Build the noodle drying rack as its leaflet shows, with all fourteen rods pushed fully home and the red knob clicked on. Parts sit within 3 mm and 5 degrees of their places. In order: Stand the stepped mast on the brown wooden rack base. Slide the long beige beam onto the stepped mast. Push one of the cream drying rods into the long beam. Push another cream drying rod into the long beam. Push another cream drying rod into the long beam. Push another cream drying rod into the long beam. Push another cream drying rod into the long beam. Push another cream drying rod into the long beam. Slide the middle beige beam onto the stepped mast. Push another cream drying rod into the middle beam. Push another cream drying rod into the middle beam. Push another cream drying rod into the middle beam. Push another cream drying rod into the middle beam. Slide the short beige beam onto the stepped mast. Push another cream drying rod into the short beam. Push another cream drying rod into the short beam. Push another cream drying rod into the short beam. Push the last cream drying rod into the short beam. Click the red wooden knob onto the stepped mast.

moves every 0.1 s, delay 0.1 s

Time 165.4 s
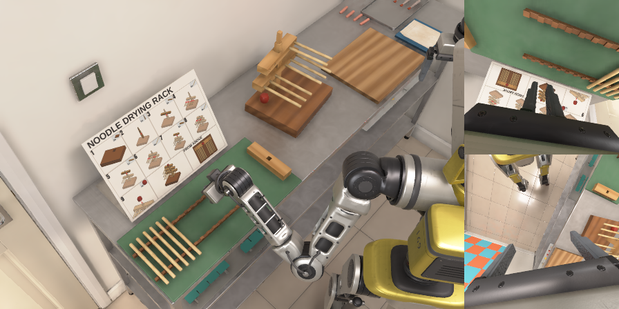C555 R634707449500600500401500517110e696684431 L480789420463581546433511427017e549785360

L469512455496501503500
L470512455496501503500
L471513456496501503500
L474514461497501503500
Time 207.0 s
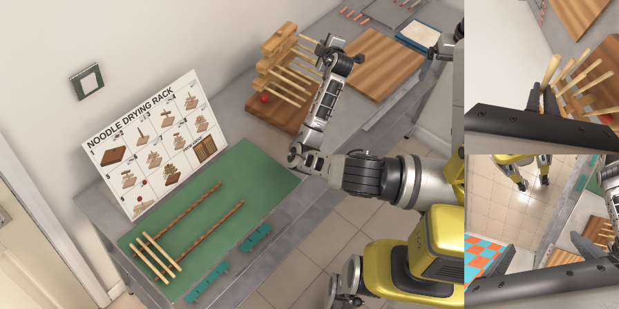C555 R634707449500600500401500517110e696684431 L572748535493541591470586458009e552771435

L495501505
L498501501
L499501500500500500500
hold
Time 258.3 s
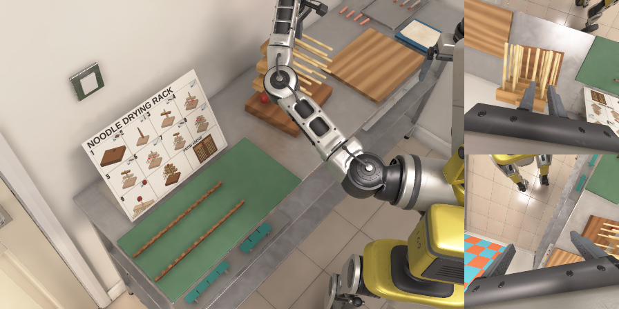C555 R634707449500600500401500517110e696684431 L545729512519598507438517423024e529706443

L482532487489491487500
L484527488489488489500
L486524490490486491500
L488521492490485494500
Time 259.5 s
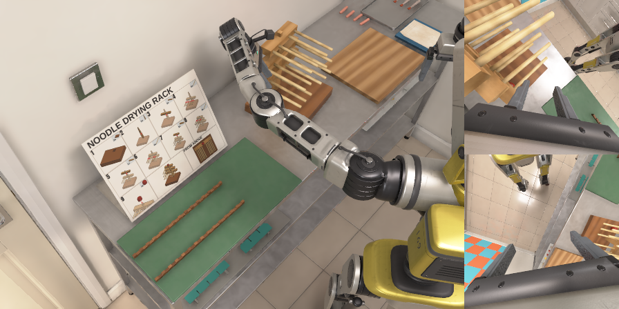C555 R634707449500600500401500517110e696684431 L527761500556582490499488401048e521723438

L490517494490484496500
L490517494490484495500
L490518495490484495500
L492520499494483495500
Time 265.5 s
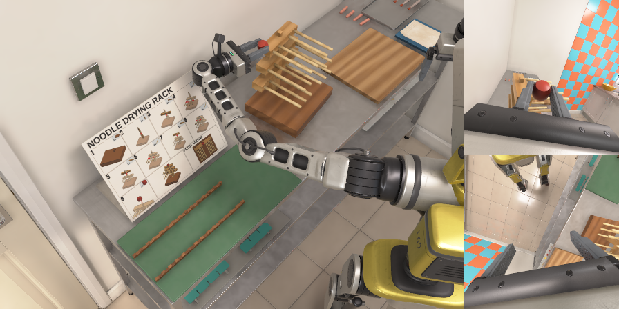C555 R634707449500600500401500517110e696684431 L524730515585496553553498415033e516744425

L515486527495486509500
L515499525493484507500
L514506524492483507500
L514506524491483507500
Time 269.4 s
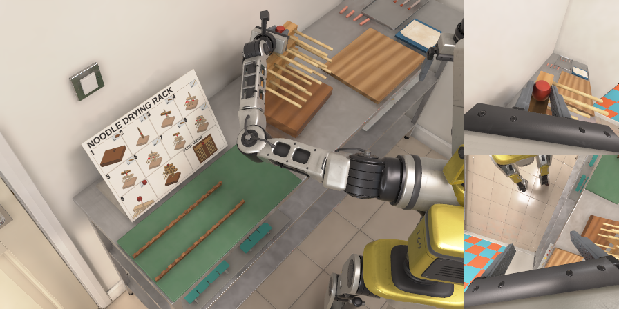C555 R634707449500600500401500517110e696684431 L538739541541533585590501456033e514741425

L500500501
L500499501
hold
hold
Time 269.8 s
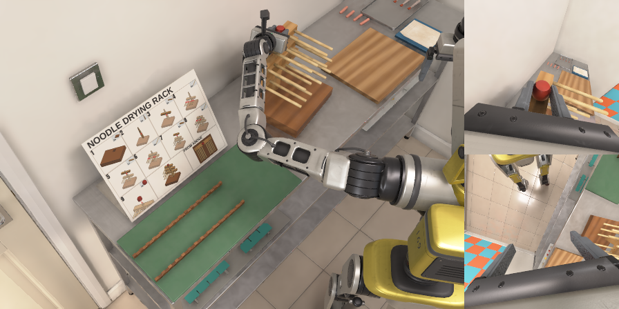C555 R634707449500600500401500517110e696684431 L538739541541534585590501456033e515740425

hold
L500495500
L500490501501500500500
L500486501502500499500
L501485500
L501490499
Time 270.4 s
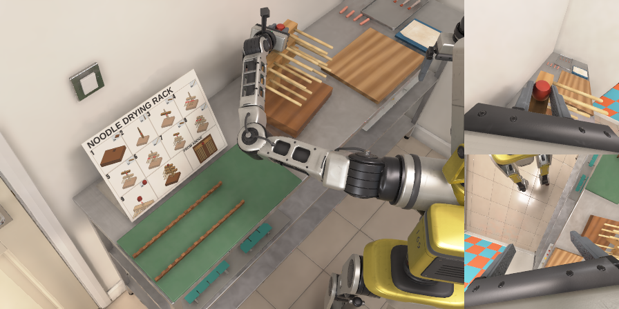C555 R634707449500600500401500517110e696684431 L538737542541534584590501456033e515740426

L501493499502500499500
hold
hold
L500498500
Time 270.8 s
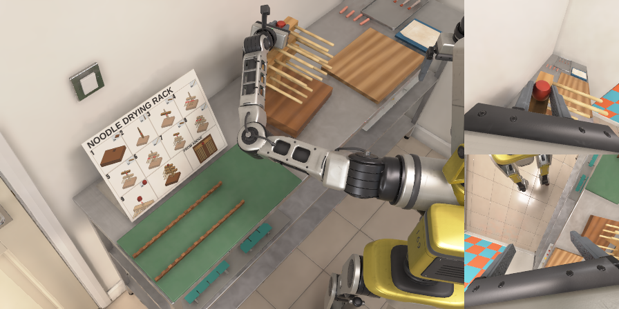C555 R634707449500600500401500517110e696684431 L539735542541533585590501456033e515739426

hold
L500499499
L500501499
L500503499
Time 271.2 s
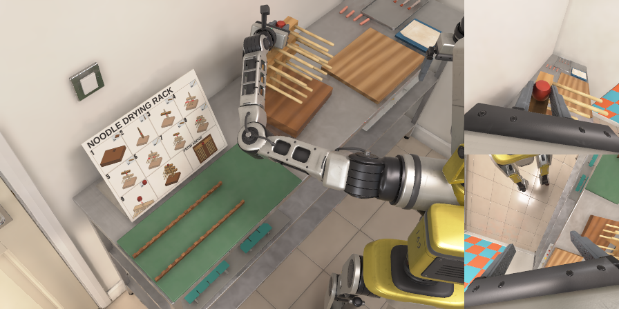C555 R634707449500600500401500517110e696684431 L538735542541533585590501456033e515739426

L500505500
L500504499500500500500
L500503499
L500502499
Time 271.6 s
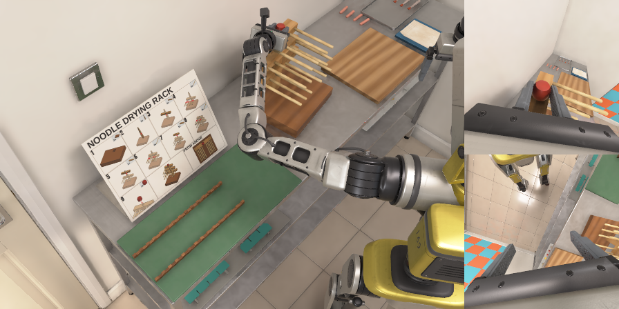C555 R634707449500600500401500517110e696684431 L538738542542533585590500456033e515740426

L500503499500500500500
L500504499
L500504499499500501500
L500504499
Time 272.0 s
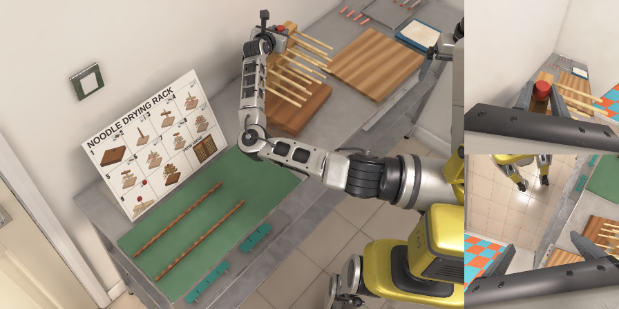C555 R634707449500600500401500517110e696684431 L538739541541533585590501456033e515741425

hold
hold
L500499500500500500500
hold
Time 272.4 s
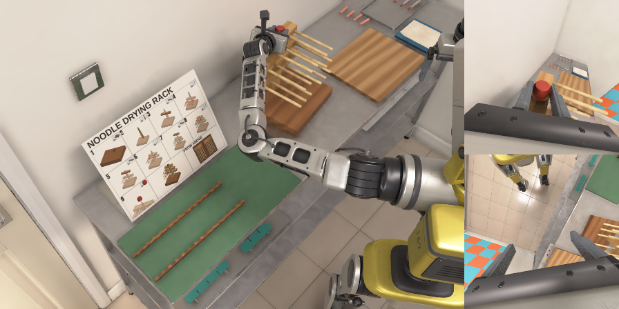C555 R634707449500600500401500517110e696684431 L538739541541533585590501456033e515741425

hold
hold
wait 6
L500500500500500500521
hold
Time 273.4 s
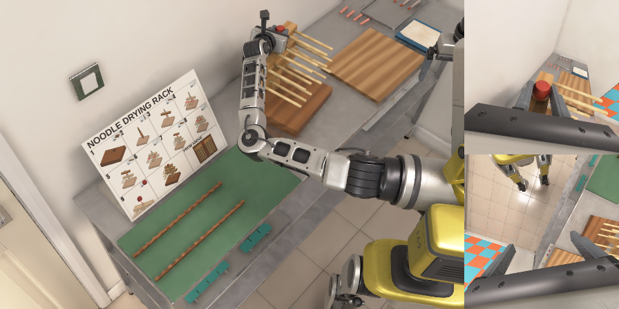C555 R634707449500600500401500517110e696684431 L538739541541533585590501456033e515741425

hold
hold
L499499496
L495493488
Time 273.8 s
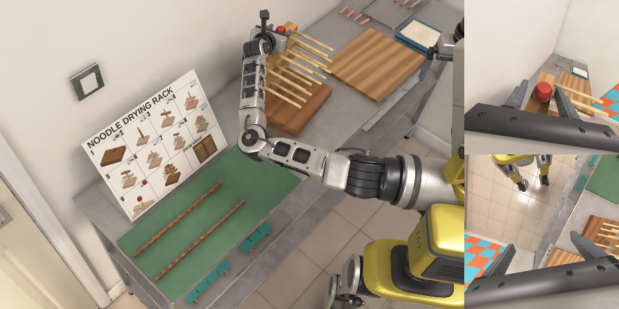C555 R634707449500600500401500517110e696684431 L538739541541533585590501456054e515741425

L487487486501500500500
L476486493505501500500
L467488502510501499500
L462492504514500499500
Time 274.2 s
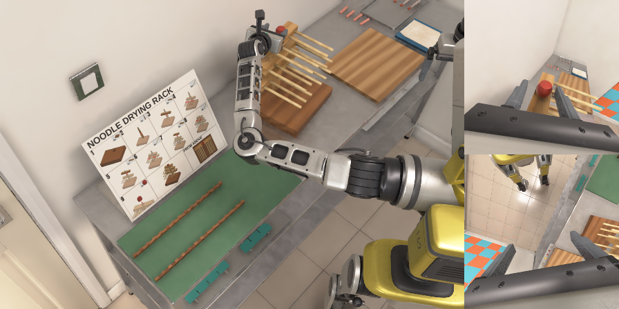C555 R634707449500600500401500517110e696684431 L533735537542531586590502456054e512739421

L460494500517499499500
L460495494519498498500
L464494487517497497500
L472488477512499494500
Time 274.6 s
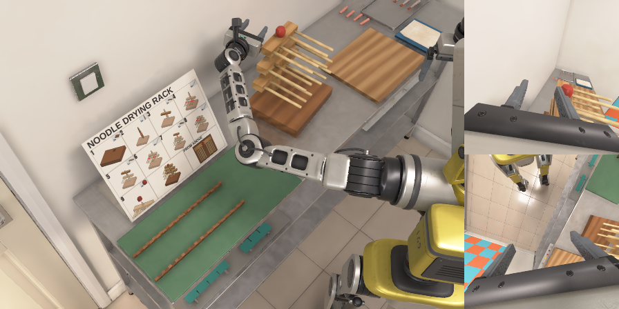C555 R634707449500600500401500517110e696684431 L516732537541509591590510458054e514745420

L483483471506501493500
L499484474498503493500
L511488482493504494500
L510494492
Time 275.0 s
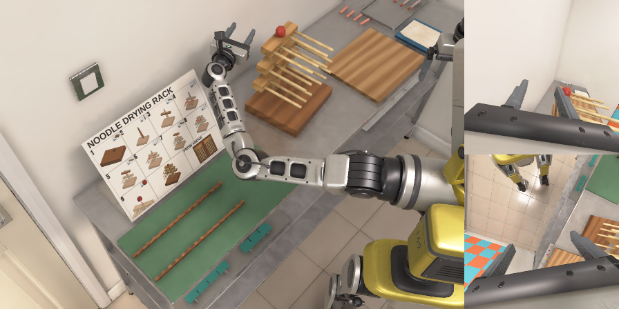C555 R634707449500600500401500517110e696684431 L508726526542496591591506458054e511748412

L504499498498501499500
hold
L500500500
hold
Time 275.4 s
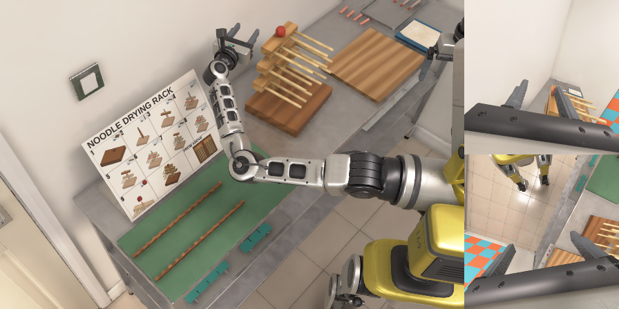C555 R634707449500600500401500517110e696684431 L511725524544499590590501456054e509746409

hold
hold
hold
hold
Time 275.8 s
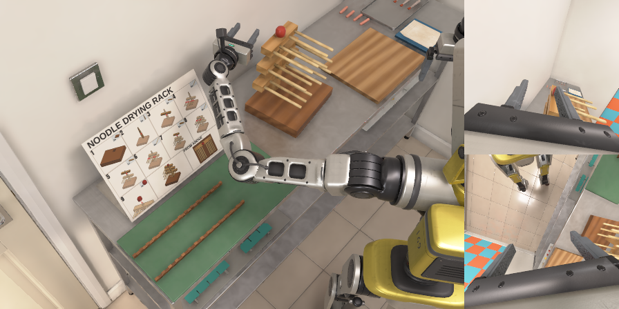C555 R634707449500600500401500517110e696684431 L511725524544499590590501456054e509746410

hold
hold
hold
hold
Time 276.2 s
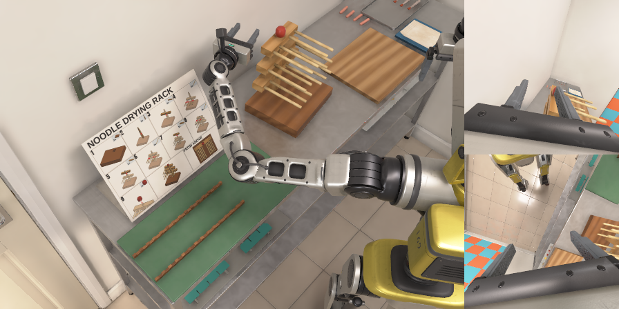C555 R634707449500600500401500517110e696684431 L511725524544499590590501456054e509746410

done
